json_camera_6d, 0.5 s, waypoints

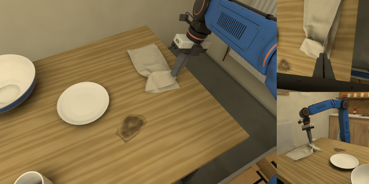R 147 -78 794, -28 65 70, 90 -9 43, 2. Camera 647, -2 -60 -80
{"arm": {"position": [0.147, -0.078, 0.794], "rotation": [-0.347, -0.751, 0.562, 0.896, -0.089, 0.435], "gripper": 0.002}}

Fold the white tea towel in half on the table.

{"arm": {"position": [0.151, -0.058, 0.823], "rotation": [-0.258, -0.775, 0.576, 0.919, -0.012, 0.395], "gripper": 0.018}}
